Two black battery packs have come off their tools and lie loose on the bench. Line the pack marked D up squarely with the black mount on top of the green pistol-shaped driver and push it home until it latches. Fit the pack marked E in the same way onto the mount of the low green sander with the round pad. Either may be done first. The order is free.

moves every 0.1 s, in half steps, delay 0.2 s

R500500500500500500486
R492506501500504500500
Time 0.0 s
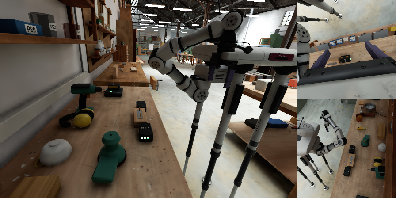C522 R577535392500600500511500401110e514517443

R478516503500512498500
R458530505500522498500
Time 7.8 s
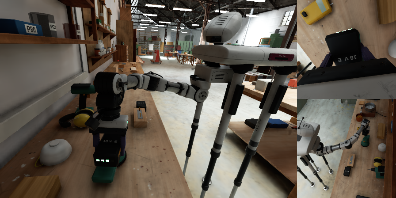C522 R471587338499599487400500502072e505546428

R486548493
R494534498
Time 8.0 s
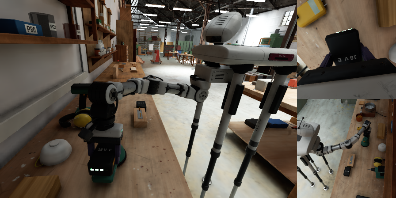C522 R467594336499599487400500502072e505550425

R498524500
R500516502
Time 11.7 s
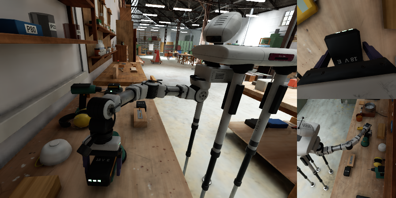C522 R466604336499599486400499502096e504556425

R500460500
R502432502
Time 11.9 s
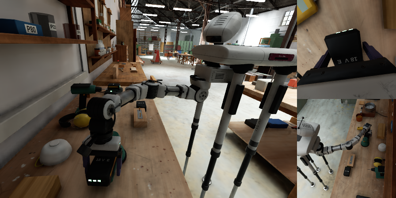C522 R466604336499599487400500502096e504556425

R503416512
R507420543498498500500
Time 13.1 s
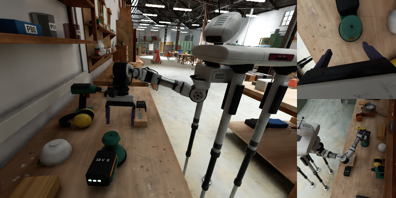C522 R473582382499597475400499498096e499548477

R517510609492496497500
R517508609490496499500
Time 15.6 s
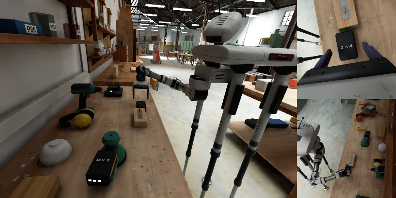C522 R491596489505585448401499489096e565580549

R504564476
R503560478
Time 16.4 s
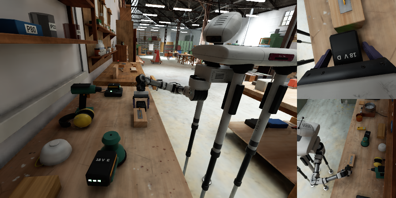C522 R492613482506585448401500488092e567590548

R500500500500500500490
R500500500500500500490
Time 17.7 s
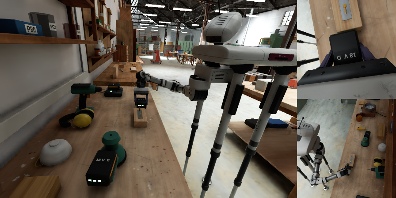C522 R492603482506585448401500489072e565586548

R439430486500536500500
R431442483500538502500
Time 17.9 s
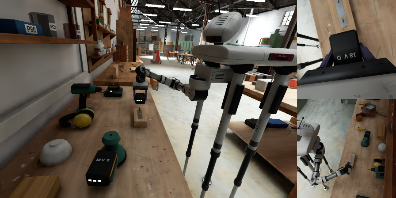C522 R488593481502585448400500497072e563580549

R429450483500538502500
R429454483500536500500
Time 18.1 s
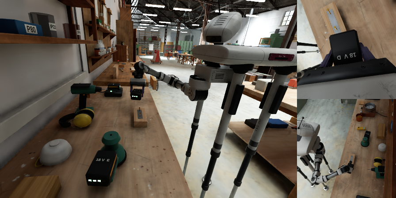C522 R481586480495585448401501511072e559574548

R431456483500536500500
R431456485500538502500
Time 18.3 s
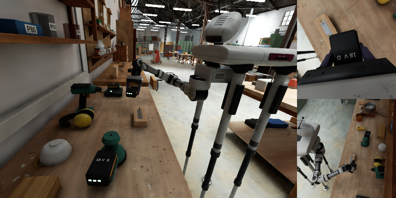C522 R474581478487585449403500525072e555569547

R433456486500538502500
R435456486500538502500
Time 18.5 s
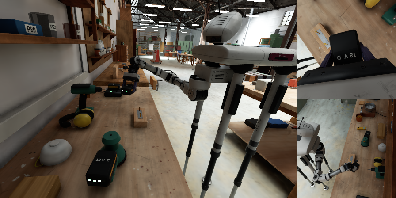C522 R466577476481585452407501538072e551564545

R435458488500538502500
R435458488500536502500
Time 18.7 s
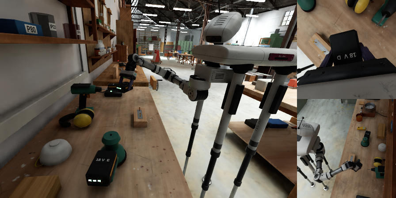C522 R459572475474585455414500550072e547559543

R433456488500536500500
R433456488500538500500
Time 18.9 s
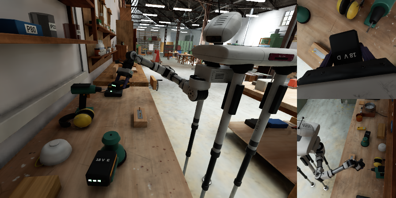C522 R452568473467585459422500562072e544553540

R433458488500538502500
R433458490500538502500
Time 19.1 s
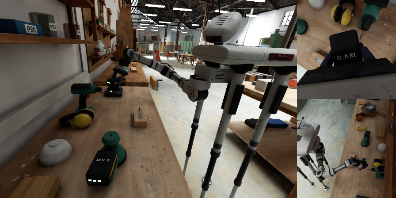C522 R444563472463585463431500572072e539548537

R427464487500538502500
R421470485502538500500
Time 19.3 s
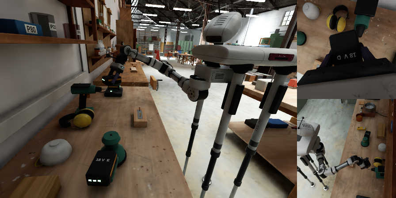C522 R437559470457585469441500581072e536542532

R417484484502536500500
R417494484500534502500e442498436
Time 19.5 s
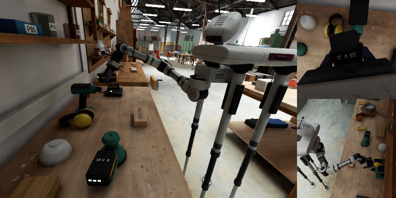C522 R429555469453585475453500589072e531538527

R431504487500528502500e449512447
R451510491502522500500e467508460
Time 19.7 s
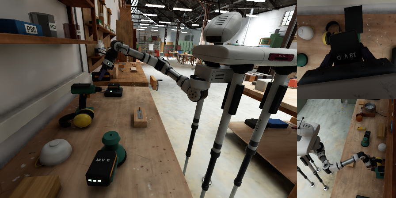C522 R420554467451585482466500594072e525534519

R472506498502512502500e481500477
R490500501
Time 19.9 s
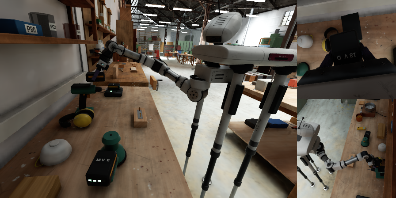C522 R413555466449585486475500597072e519535513

hold
hold
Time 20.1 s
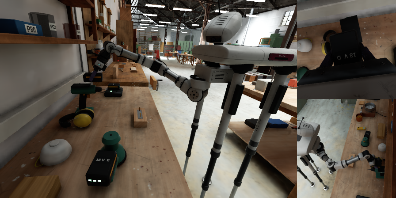C522 R410555465448585489478500598072e517535510

hold
R490498501
R474500500
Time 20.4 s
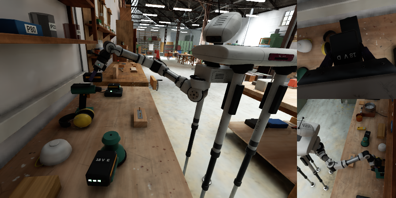C522 R410555466448585489478500598072e517536510

R456502501
R440502502500500500500
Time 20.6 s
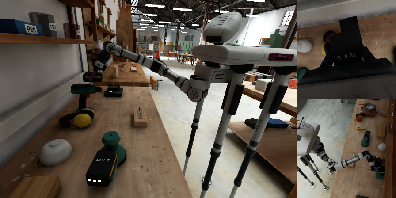C522 R409555466448585489478499598072e516536510

R432500501
R432504501
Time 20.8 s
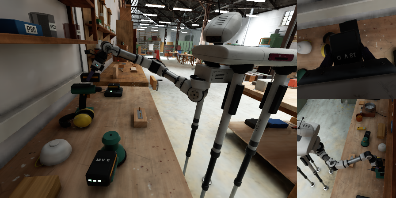C522 R405556466448585489478500598072e513536506

R446512500
R464520502
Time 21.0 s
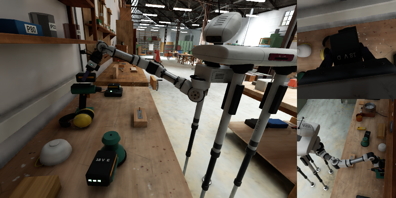C522 R397556466449585488478500597072e509537498

R482522503
R496518502500500500500
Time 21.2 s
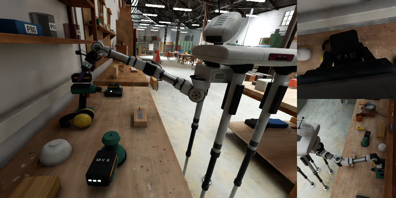C522 R391558466449585488478500597072e505539489

R502516500
R502512500
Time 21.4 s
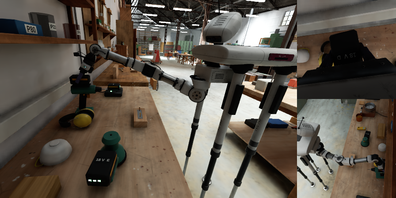C522 R389561467448585489478500598072e503540487

R500512500
R498520500
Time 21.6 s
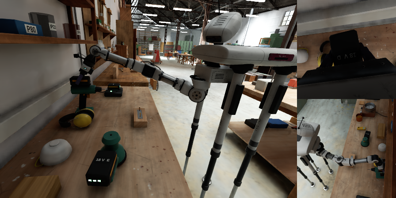C522 R389563467449585489478500598072e504541488

R496528500
R496534500
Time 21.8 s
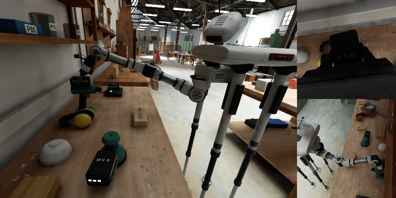C522 R389563467448585489478499598072e504541489

R496534498
hold
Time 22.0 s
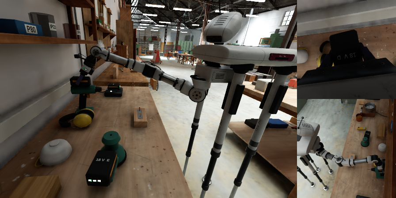C522 R389563467448585489478499598072e504542489

hold
R496518500
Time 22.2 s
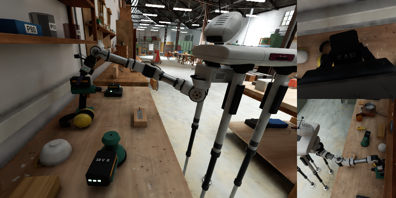C522 R389563467448585489478499598072e504542489

R498502500
R500494500
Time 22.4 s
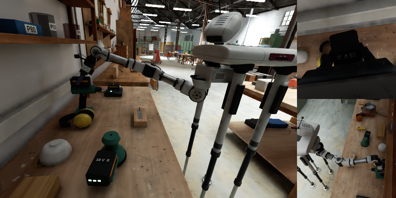C522 R389563467448585489478499598072e504542489

R500490500
hold
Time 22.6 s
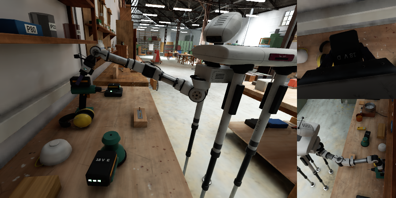C522 R389563467448585489478499598072e504542489

R502490498
hold
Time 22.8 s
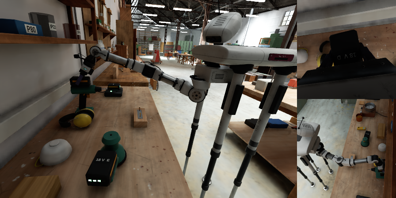C522 R389563467448585489478500598072e504541488

hold
hold
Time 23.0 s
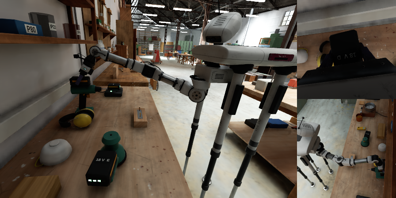C522 R389563467449585489478499598072e503541488

R504496500500500500524
R504498500
hold
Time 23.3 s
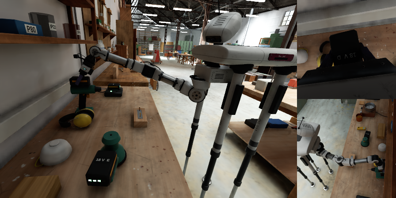C522 R388563467448585489478499598072e503541488

hold
hold
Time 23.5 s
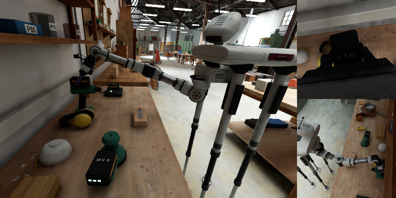C522 R389563467448585489478499598072e504541488

R502504500
hold
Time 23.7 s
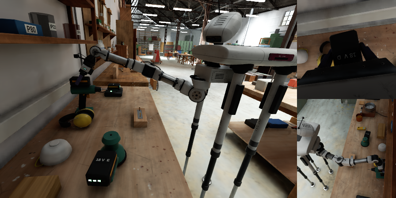C522 R389562467448585489478499598086e504541488

hold
hold
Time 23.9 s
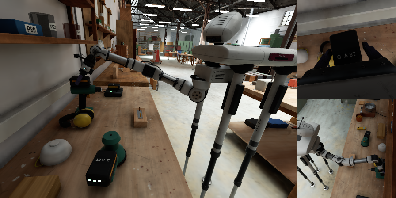C522 R389562467448585489478499598096e504541488

R516494503
R534486508
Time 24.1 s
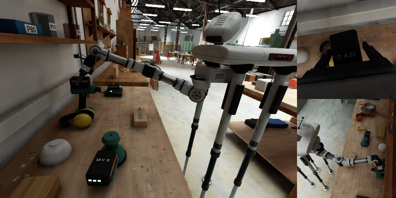C522 R389563467448585489478499598096e504541488

R559472518
R579462521
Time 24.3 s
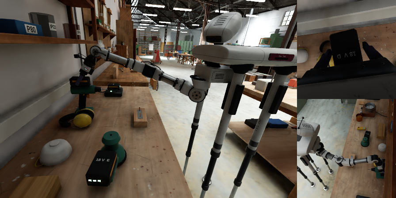C522 R390563467448585489478499598096e504541490

R591454522
R593448522
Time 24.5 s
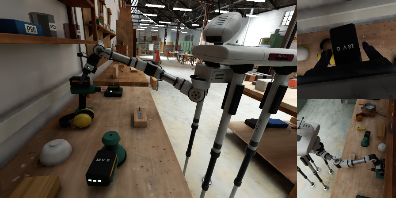C522 R396560468448585489478499598096e508539498

R591448522e552484562
R583450522e543498551
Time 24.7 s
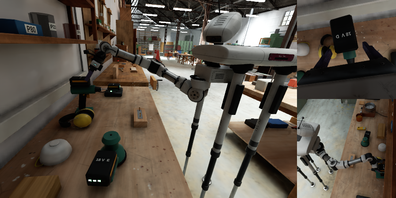C522 R405555471448585489478499598096e515536508

R563462516e532498536
R541474511
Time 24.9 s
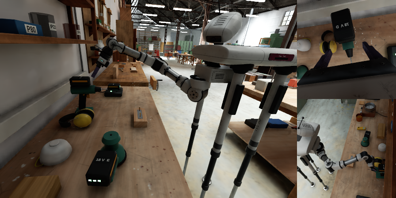C522 R415549473448585489478499598096e521534515

R522488505
hold
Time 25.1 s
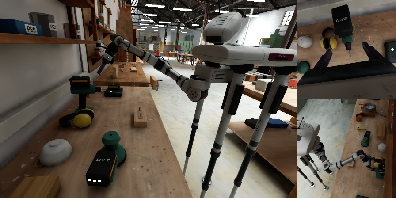C522 R423544475448585489478499598096e525533519

R500500500
hold
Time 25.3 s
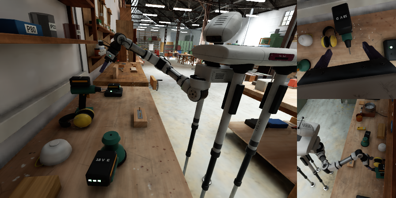C522 R425543475448585489478499598096e527533520

hold
hold
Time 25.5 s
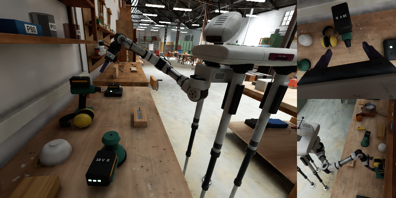C522 R425543475448585489478500598096e527533520

hold
hold
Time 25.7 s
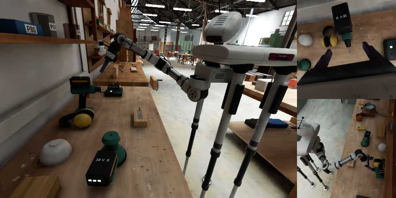C522 R425543475448585489478500598096e527533520

hold
hold
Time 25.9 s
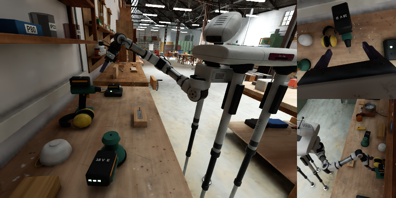C522 R425543475448585489478500598096e527533520

hold
hold
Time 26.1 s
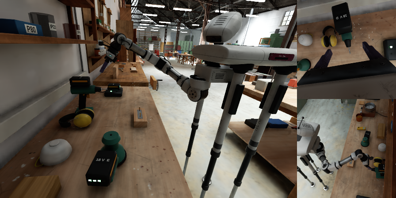C522 R425543475448585489478500598096e527533520

hold
hold
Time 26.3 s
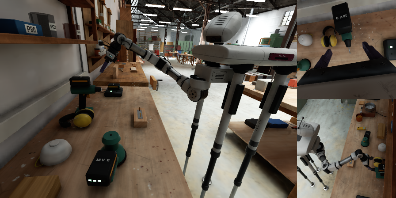C522 R425543475448585489478500598096e527533520

done
